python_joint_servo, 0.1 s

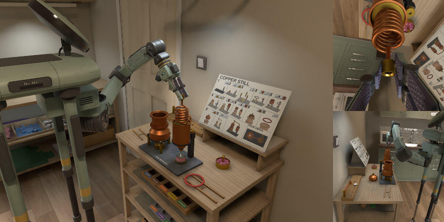R joints -46 106 47 117 -119 -83 -12, 564 -220 365, 17 -56 -81, 96 27 1, 20. Torso joints 620. Base. Camera -121 -1011 715, 56 74 -38, 80 -61 0
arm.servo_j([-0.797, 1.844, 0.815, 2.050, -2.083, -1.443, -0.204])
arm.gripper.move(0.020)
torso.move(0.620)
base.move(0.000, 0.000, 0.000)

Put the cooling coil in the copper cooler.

arm.servo_j([-0.815, 1.805, 0.852, 2.113, -2.048, -1.406, -0.211])
arm.gripper.move(0.011)
